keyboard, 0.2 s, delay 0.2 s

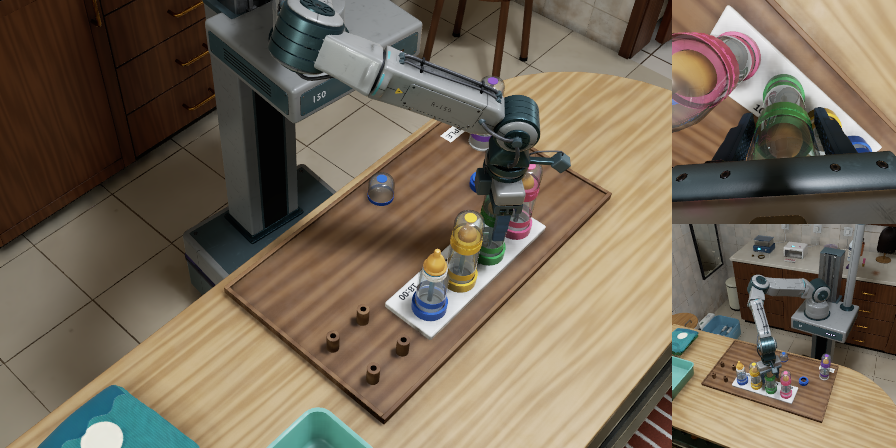R 292 1140 1003, 0 100 0, 5 0 -100, 64. Base. Camera 1260, 1 76 65, 100 -1 0

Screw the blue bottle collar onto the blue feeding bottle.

> r47
